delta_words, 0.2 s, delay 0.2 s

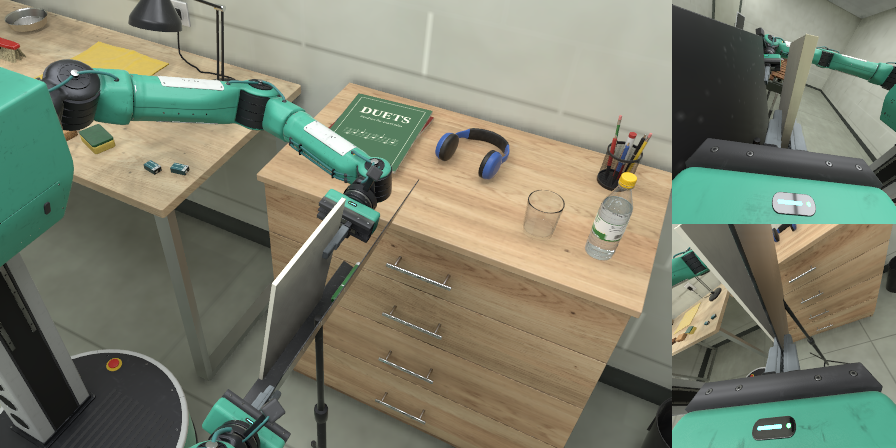R -101 864 527, 26 47 84, 83 34 -44, 2. L -22 818 805, -48 7 -87, -87 -18 47, 8. Camera 1015, 0 68 73, 100 0 0

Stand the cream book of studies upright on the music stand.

R away 1 tipaway 0 close 2 L down 9 tipnear 1 tipleft 1 close 8
